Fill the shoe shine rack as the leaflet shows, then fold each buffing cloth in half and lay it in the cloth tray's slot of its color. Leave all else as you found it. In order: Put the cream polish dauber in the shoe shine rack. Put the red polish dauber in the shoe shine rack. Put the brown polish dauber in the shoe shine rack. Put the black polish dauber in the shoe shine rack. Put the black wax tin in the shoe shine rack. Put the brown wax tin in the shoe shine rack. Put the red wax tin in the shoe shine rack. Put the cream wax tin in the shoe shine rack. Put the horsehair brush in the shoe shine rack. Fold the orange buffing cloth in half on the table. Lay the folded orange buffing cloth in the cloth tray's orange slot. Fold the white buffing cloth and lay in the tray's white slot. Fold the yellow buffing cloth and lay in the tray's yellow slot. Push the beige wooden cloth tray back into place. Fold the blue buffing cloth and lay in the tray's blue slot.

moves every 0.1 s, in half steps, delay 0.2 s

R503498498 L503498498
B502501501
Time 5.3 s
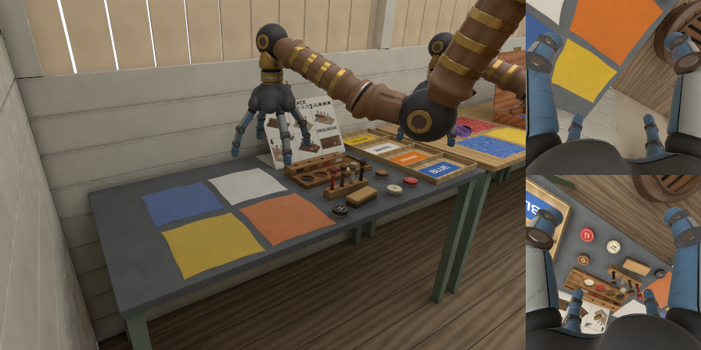C525 R641596539500600500406500466195t500390679i609500679m500609679r391500679e709551463 L506587482500600500594500534195t500610679i610500679m500390679r390500679e585549422

B508503504
B516506508
B524509512
B531512515
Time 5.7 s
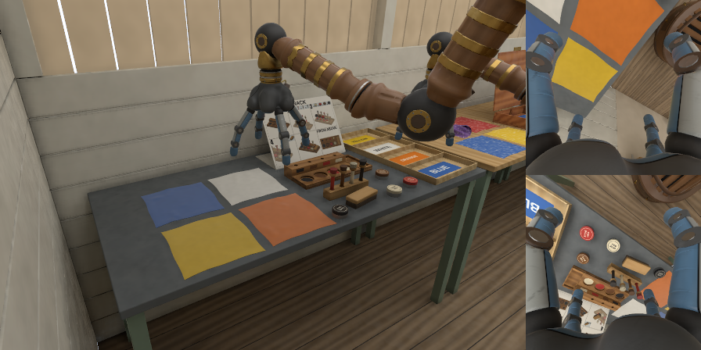C525 R638595540500600500407500464195t500390679i609500679m500609679r391500679e705551467 L503586482500600500593500535195t500610679i610500679m500390679r390500679e582549424

B537515518
B541517521
B543517523
B544518523
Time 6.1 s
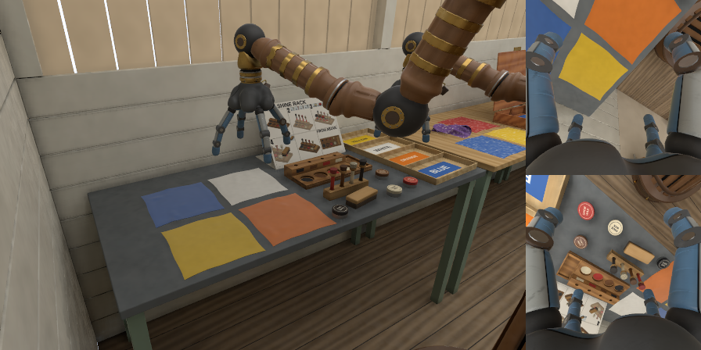C525 R618596552500600500409500459195t500390679i609500679m500609679r391500679e690551481 L486587486500600500591500540195t500610679i610500679m500390679r390500679e569548431

B544518523
R503498498 B543517522
B541516521
B537515518
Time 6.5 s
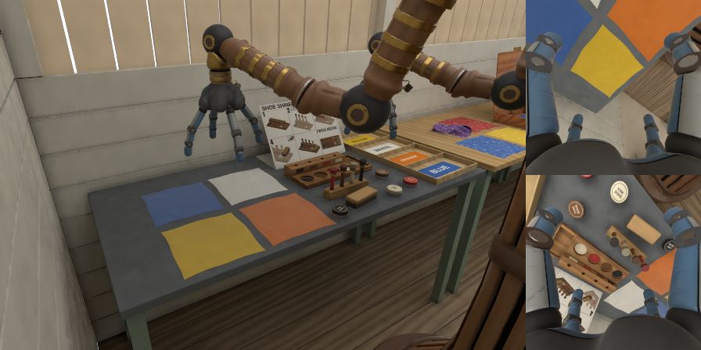C525 R593596562500600500412500453195t500390679i609500679m500609679r391500679e670551496 L466587487500600500588500547195t500610679i610500679m500390679r390500679e553549438

B531512515
B524509513
B517506509
B509503505
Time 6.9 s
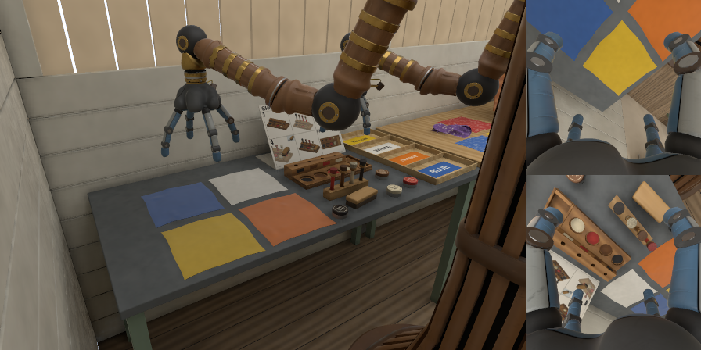C525 R574596569501600500414500449195t500390679i609500679m500609679r391500679e655551507 L452587488501600500586500551195t500610679i610500679m500390679r390500679e541549443

hold
hold
hold
hold
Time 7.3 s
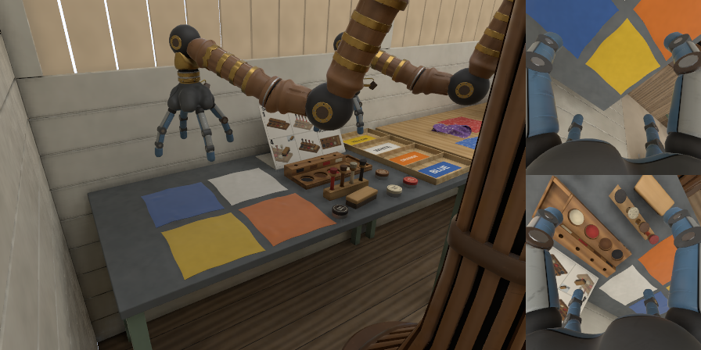C525 R572595569500600500415500448195t500390679i609500679m500609679r391500679e653551509 L450586488500600500585500552195t500610679i610500679m500390679r390500679e539549444

hold
hold
hold
hold
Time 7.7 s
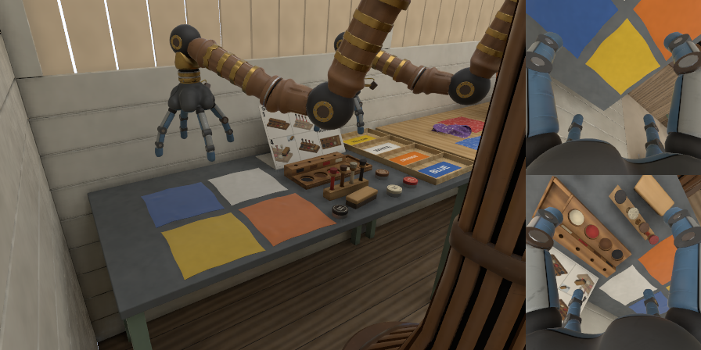C525 R571596570500600500415500448195t500390679i609500679m500609679r391500679e653551509 L450587488500600500585500552195t500610679i610500679m500390679r390500679e539549444

hold
R507500496500504500500t500505500i495500500m500495500r505500500
R508506493500508500500t500511500i489500500m500489500r511500500
R510512490500514500500t500511500i489500500m500489500r511500500
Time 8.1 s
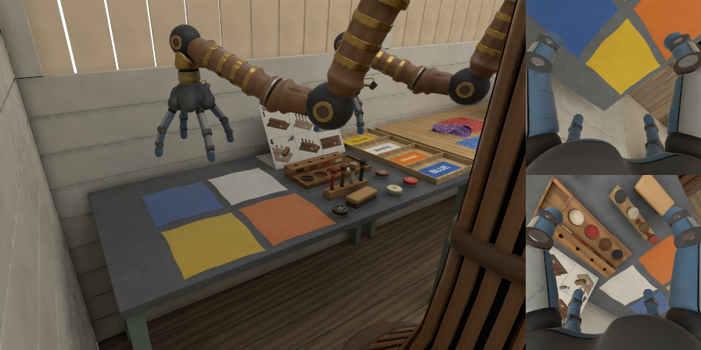C525 R572596569500600500414500449195t500392679i608500679m500608679r392500679e653551509 L450587488500600500585500552195t500610679i610500679m500390679r390500679e539549444

R514514483500518500500t500509500i489500500m500489500r511500500
R518516479501522502500t500506500i489500500m500489500r511500500
R520518478501526502500t500505500i489500500m500489500r511500500
R521520477500528500500t500506500i489500500m500489500r511500500
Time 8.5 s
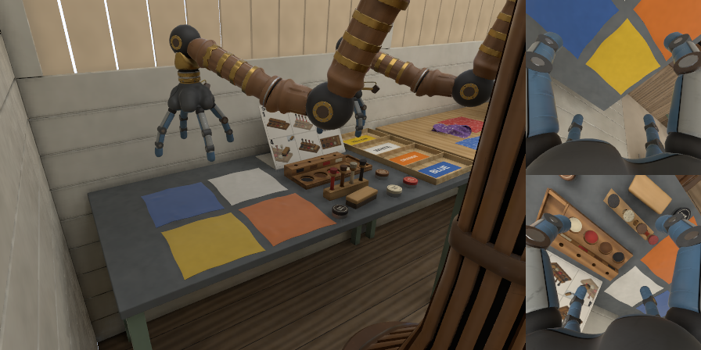C525 R574599566500600500408500461168t500405679i593500679m500593679r407500679e656552505 L450587488500600500585500552195t500610679i610500679m500390679r390500679e539549444

R520520478500526500500t500507500i489500500m500489500r511500500
R520520478500526500500t500508500i489500500m500489500r511500500
R521520479500528500500t500508500i489500500m500489500r511500500
R521520479500528500500t500509500i489500500m500489500r511500500
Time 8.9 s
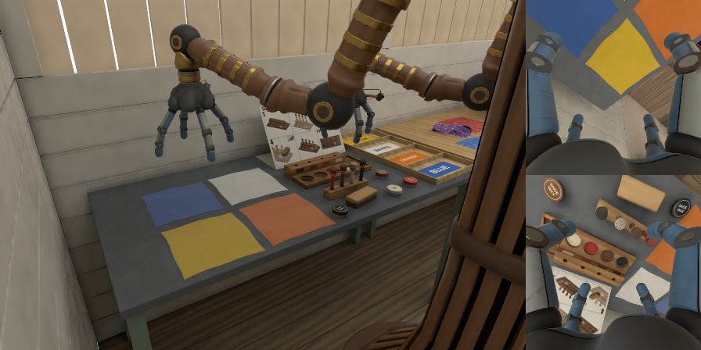C525 R578604561500600500402500481146t500414679i579500679m500579679r421500679e660554500 L450587488500600500585500552195t500610679i610500679m500390679r390500679e539549444

R521520477500526500500t500509500i489500500m500489500r511500500
R522520478500526500500t500509500i488500500m500488500r512500500
R521520479500526500500t500509500i488500500m500488500r512500500
R517522481500526500500t500510500i488500500m500488500r512500500
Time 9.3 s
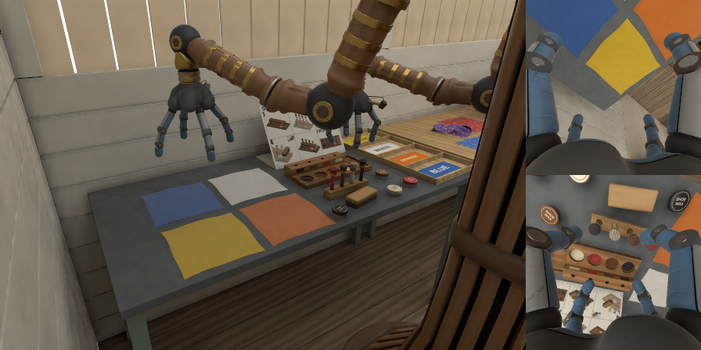C525 R582608557500600500400500503121t500425679i566500679m500566679r434500679e665555495 L450587488500600500585500552195t500610679i610500679m500390679r390500679e539549444

R515528482500526500500t500511500i487500500m500487500r513500500
R511530487501520502500t500512500i487500500m500487500r513500500
R507530492501514502500t500512500i487500500m500487500r513500500
R505528497500508500500t500513500i487500500m500487500r513500500
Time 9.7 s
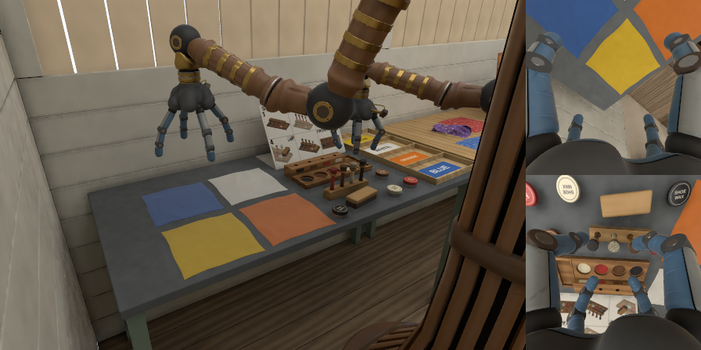C525 R585614553500600501402500521093t500438679i551500679m500551679r449500679e668556491 L450587488500600500585500552195t500610679i610500679m500390679r390500679e539549444

R503522501t500513499i487500499m500487499r513500499
R503514501t500513499i492500499m500492499r508500499
R503508501t500513500i494500500m500494500r506500500
Rt500511500i496500500m500496500r504500500
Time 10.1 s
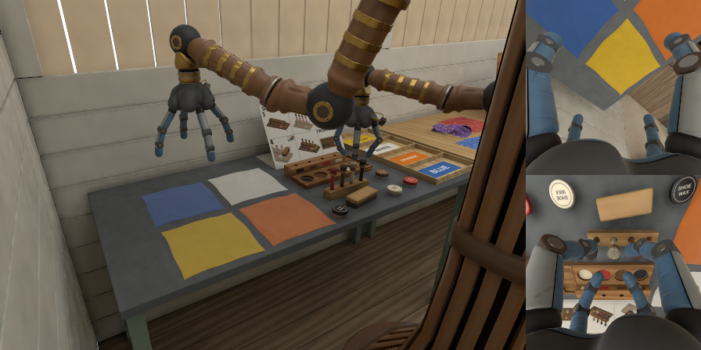C525 R585620553501600500403500525059t500457679i536500679m500536679r464500679e668556491 L450587488500600500585500552195t500610679i610500679m500390679r390500679e539549444

Rt500502500i495500499m500495499r505500499
Rt500511495i480500491m500480491r521500491
Rt500504500i499500500m500499500r501500500
Rt500508498i492500497m500492497r508500497
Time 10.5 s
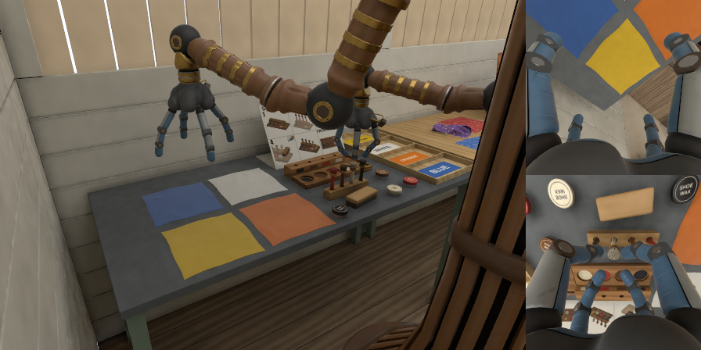C525 R585620553500600501403500525035t500468676i523500675m500523675r477500675e669556491 L450587488500600500585500552195t500610679i610500679m500390679r390500679e539549444

Rt500496502i509500504m500509504r490500504
R503498498t500498502
Rt500498502
hold
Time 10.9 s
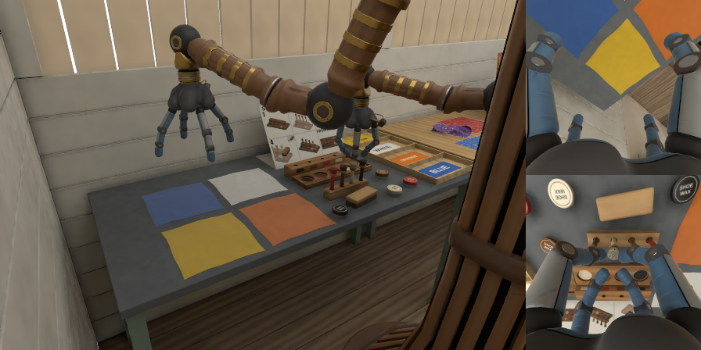C525 R585620553500600501403500525042t500467679i530500678m500530678r470500678e669556490 L450587488500600500585500552195t500610679i610500679m500390679r390500679e539549444

hold
R504504500
R504510500
R503520501
R502526499
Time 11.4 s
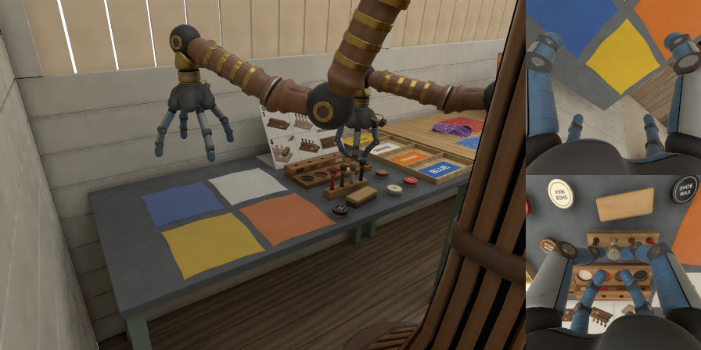C525 R585621553500600501403500525043t500468679i531500678m500531678r468500678e669556490 L450587488500600500585500552195t500610679i610500679m500390679r390500679e539549444

R502532499
R502534499499500503500
R502530499
R503524498
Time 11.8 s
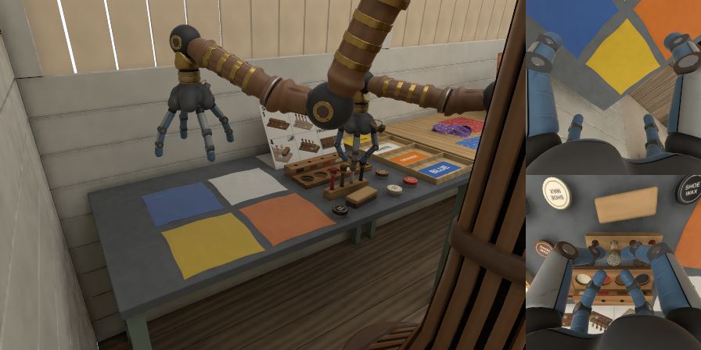C525 R585627553500600500403500525043t500468679i531500678m500531678r468500678e669556490 L450587488500600500585500552195t500610679i610500679m500390679r390500679e539549444

R502516499
R502508499
R502502499
hold
